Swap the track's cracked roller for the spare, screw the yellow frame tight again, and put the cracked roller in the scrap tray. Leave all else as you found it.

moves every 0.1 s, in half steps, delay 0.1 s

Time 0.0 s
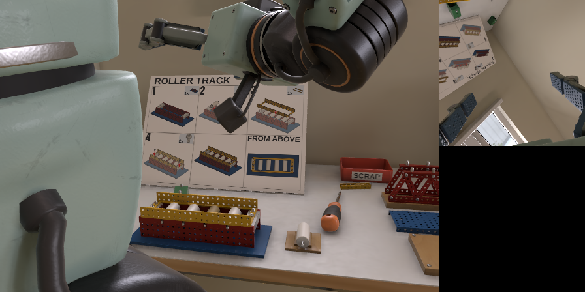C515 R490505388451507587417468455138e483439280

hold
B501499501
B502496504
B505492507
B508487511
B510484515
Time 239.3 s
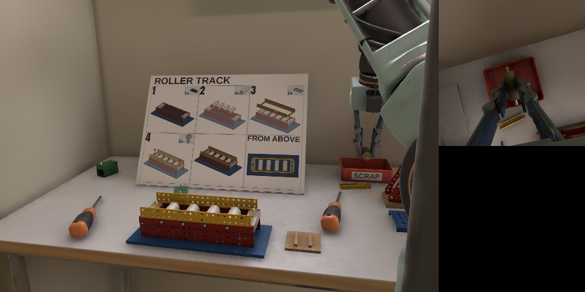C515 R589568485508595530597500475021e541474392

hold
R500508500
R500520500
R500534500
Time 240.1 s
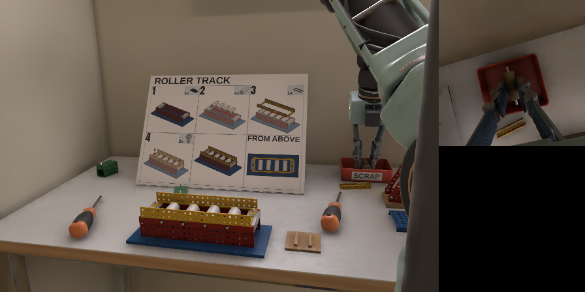C515 R589577485508595530597500475021e541477394

hold
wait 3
R500500500
R500504500
R500508500e494506503
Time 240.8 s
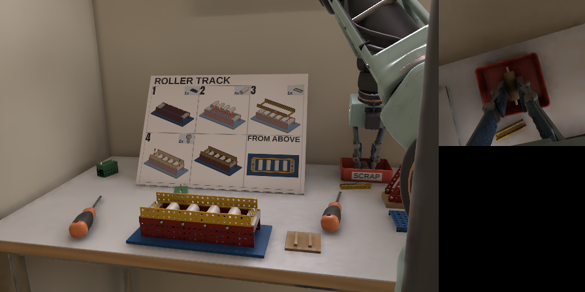C515 R589578485508595530597500475021e542478394

R500512500
R498512499
R498512499
R500500500
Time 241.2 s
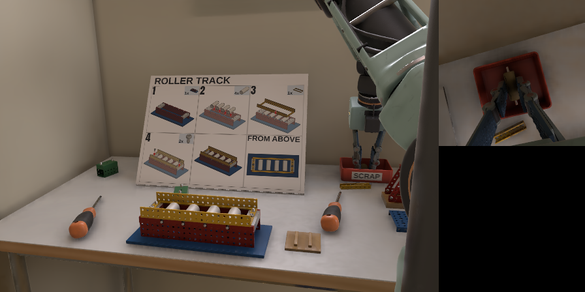C515 R589579485508595530597500475021e541479395

hold
hold
hold
hold
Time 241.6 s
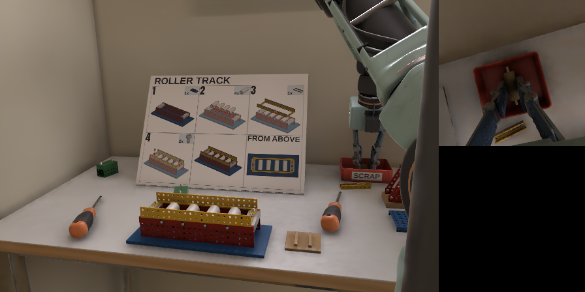C515 R589579485508595530597500475021e541479395

hold
R498500499500500500515
hold
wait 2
R500496500
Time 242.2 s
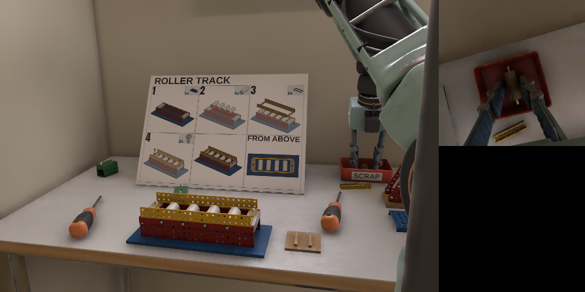C515 R589579485508595530597500475036e541479395

R500482500
R500464500
R499438497
R498418492500500500540
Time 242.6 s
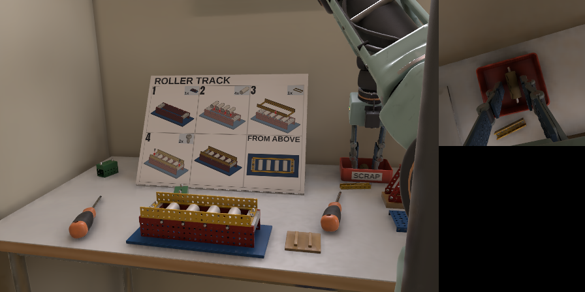C515 R589575485508595530597500475036e541477394

R495410472502500501540
R490410451502498501540
R487414436503498499536e482436429
R485424428503498499500
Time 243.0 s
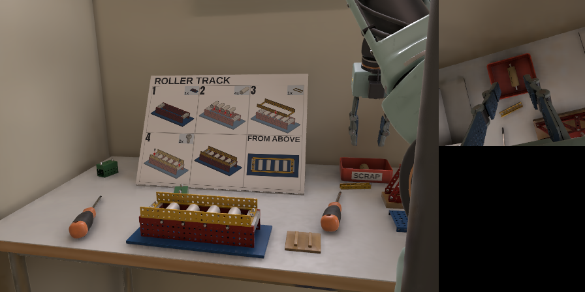C515 R588557479508595532597500476056e540466384

R483430424503496499500
R485434428
R488450443500498500500
R493470464
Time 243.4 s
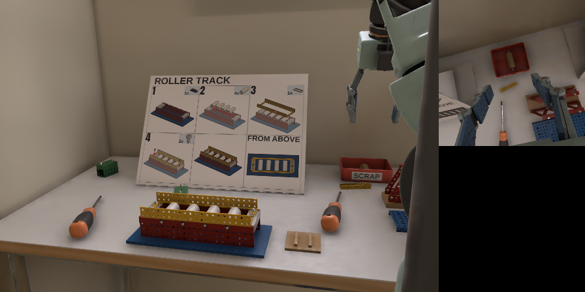C515 R584539461507593535598500478080e538450361

R497488485
R500498496498500499500
hold
R500500500
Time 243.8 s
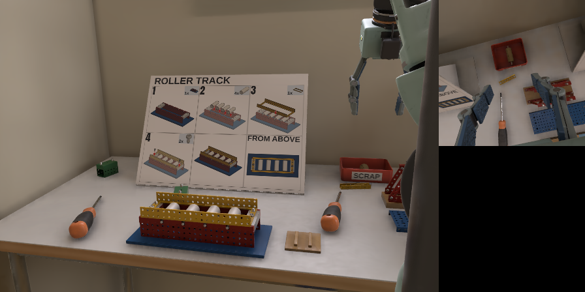C515 R584536458508593535598500479080e539449358

hold
hold
hold
hold
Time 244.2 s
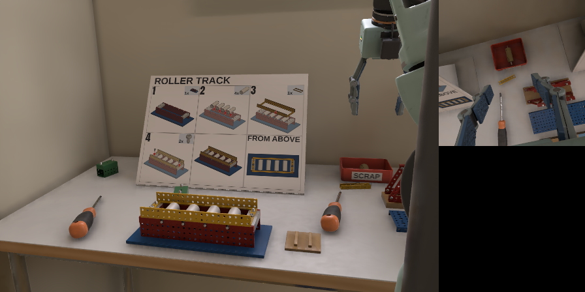C515 R584536458508594535598500479080e538449358

hold
hold
hold
hold
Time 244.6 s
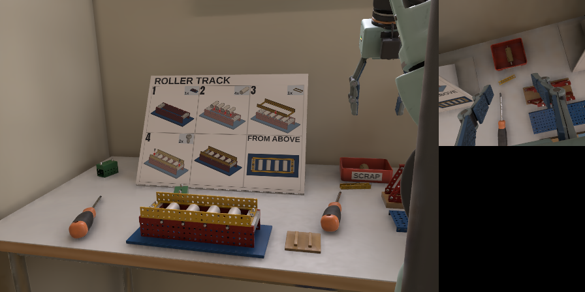C515 R584536458508594535598500479080e538449358

done
